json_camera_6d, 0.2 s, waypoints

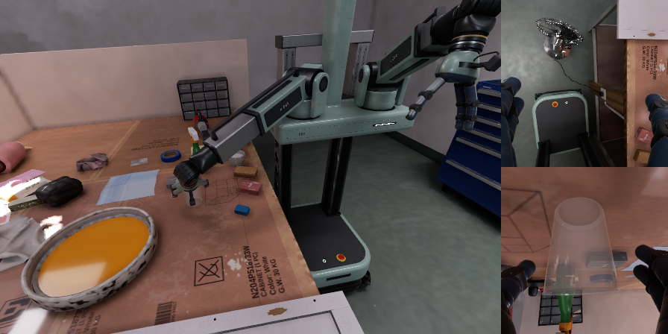R -241 88 903, -20 28 94, -94 21 -27, 106, tips 0 -62 146, 12 61 147, -12 61 146. L 457 -116 544, -17 95 26, -98 -13 -15, 126, tips 0 75 145, 12 -74 147, -12 -74 147. Camera 601, -5 -86 -51
{"right": {"position": [-0.241, 0.088, 0.903], "rotation": [0.274, 0.935, -0.224, -0.940, 0.211, -0.268], "gripper": 0.106, "thumb": [0.000, -0.062, 0.146], "index": [0.012, 0.061, 0.147], "middle": [-0.012, 0.061, 0.146]}, "left": {"position": [0.457, -0.116, 0.544], "rotation": [0.105, 0.275, -0.956, -0.981, -0.131, -0.145], "gripper": 0.126, "thumb": [0.000, 0.075, 0.145], "index": [0.012, -0.074, 0.147], "middle": [-0.012, -0.074, 0.147]}}

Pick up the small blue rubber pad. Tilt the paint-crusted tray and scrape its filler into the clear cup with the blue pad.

{"right": {"position": [-0.237, 0.073, 0.880], "rotation": [0.274, 0.936, -0.223, -0.940, 0.211, -0.268], "gripper": 0.106, "thumb": [0.000, -0.062, 0.146], "index": [0.012, 0.062, 0.146], "middle": [-0.012, 0.061, 0.146]}, "left": {"position": [0.457, -0.116, 0.544], "rotation": [0.105, 0.275, -0.956, -0.981, -0.131, -0.145], "gripper": 0.126, "thumb": [0.000, 0.075, 0.145], "index": [0.012, -0.074, 0.147], "middle": [-0.012, -0.074, 0.147]}}
